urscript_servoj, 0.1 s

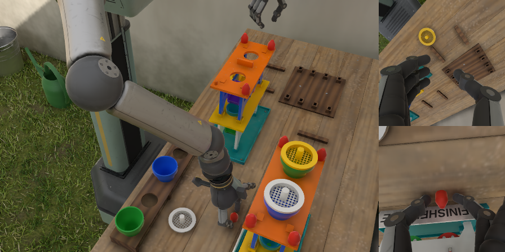R joints 80 54 -124 91 -34 -13 33, 540 -358 20, 27 4 -96, -1 100 4, 36, tips 0 -28 145, 23 103 129, 0 26 146, -23 103 129. L joints 119 53 -124 132 -72 6 30, 400 255 263, 0 0 -100, 70 72 0, 40, tips 0 29 145, 23 -28 147, 0 -28 147, -23 -28 147. Torso joints 771. Base. Camera 679 -890 943, -31 62 -72, 90 44 -1
servoj([1.3999, 0.9415, -2.1628, 1.5862, -0.5898, -0.2330, 0.5838]) # right
rq_move(182) # right
set_thumb([0.000, -0.028, 0.145]) # right
set_index([0.023, 0.103, 0.129]) # right
set_middle([0.000, 0.026, 0.146]) # right
set_ring([-0.023, 0.103, 0.129]) # right
servoj([2.0714, 0.9278, -2.1584, 2.3032, -1.2500, 0.0989, 0.5310]) # left
rq_move(174) # left
set_thumb([0.000, 0.029, 0.145]) # left
set_index([0.023, -0.028, 0.147]) # left
set_middle([0.000, -0.028, 0.147]) # left
set_ring([-0.023, -0.028, 0.147]) # left
set_torso([0.771])
set_base([0.000, 0.000, 0.0000])

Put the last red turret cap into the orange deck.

servoj([1.3998, 0.9406, -2.1626, 1.5852, -0.5895, -0.2328, 0.5838]) # right
rq_move(192) # right
set_thumb([0.000, -0.024, 0.145]) # right
set_index([0.023, 0.102, 0.129]) # right
set_middle([0.000, 0.023, 0.146]) # right
rq_move(173) # left
set_thumb([0.000, 0.030, 0.145]) # left
set_index([0.023, -0.027, 0.147]) # left
set_middle([0.000, -0.029, 0.146]) # left
set_base([0.000, 0.000, 0.0001])
